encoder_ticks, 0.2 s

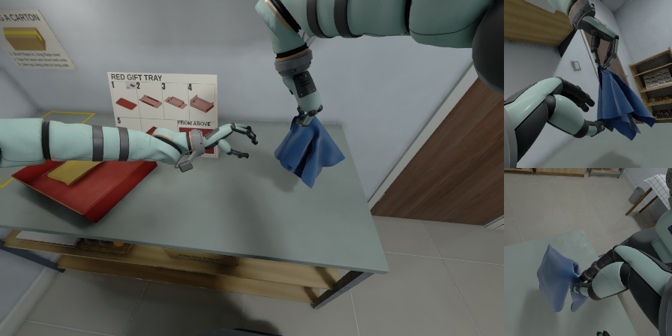R joints 137 20 -125 53 -79 120 -26, 570 -44 1066, 42 -1 -91, -79 -50 -36, 0, tips 16 27 105, 17 41 105, 2 38 105. L joints 96 69 -104 101 50 35 47, 553 81 982, 6 -80 -60, -58 46 -68, 28, tips 13 -19 105, 18 -60 106, 4 -60 105. Torso joints 193. Base. Head 8 36. Camera 179 14 1311, 67 11 -73, 14 -99 -3
3610,2280,631,2655,1144,3416,1755,0,16,27,105,17,41,105,2,38,105,3141,2836,866,3203,2623,2448,2582,28,13,-19,105,18,-60,106,4,-60,105,193,0,0,2048,2138,2458

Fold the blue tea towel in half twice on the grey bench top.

3610,2280,631,2655,1144,3416,1755,0,14,50,96,16,27,98,4,32,102,3210,2800,790,3151,2572,2471,2748,28,13,-19,105,18,-60,106,4,-61,105,193,0,0,2048,2138,2458
